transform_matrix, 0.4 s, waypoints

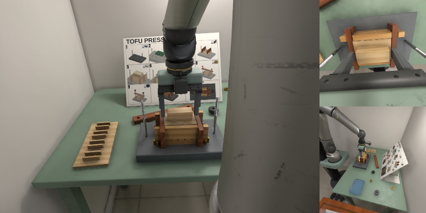R 421 35 879, 0 0 -100, -1 -100 0, 85. Base. Camera -23 82 1156, 87 2 -50, -1 -100 -6
matrix: 1.000 -0.009 0.002 0.421 -0.009 -1.000 0.000 0.035 0.002 0.000 -1.000 0.879; gripper: 0.085
base: 0.000 0.000 0.000

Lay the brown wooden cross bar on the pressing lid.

matrix: 1.000 0.015 0.002 0.424 0.015 -1.000 0.000 0.036 0.002 0.000 -1.000 0.912; gripper: 0.056
